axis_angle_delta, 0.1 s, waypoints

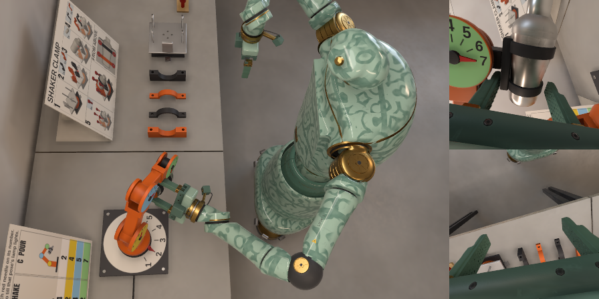R 381 -156 240, 0 0 -100, 0 100 0, 110. L 640 283 169, 90 -43 0, 24 49 -84, 66. Base. Camera 541 641 1310, -8 -40 -91, -99 -2 10

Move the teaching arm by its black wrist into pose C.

right position: 0.0 0.0 0.0
left position: 0.2 0.3 0.4; rotation: -0.45 -0.03 -0.89 0.4; gripper: 6.6
base: 0.0 0.0 0.0
